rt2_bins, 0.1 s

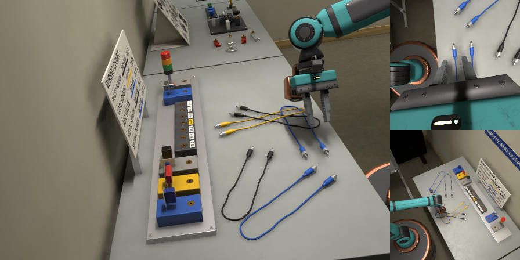R 439 -75 77, 13 46 -88, 98 -18 5, 33. Camera 1005 703 627, -24 -83 -50, -93 35 -14

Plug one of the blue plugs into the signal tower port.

0 128 129 126 129 130 125 179
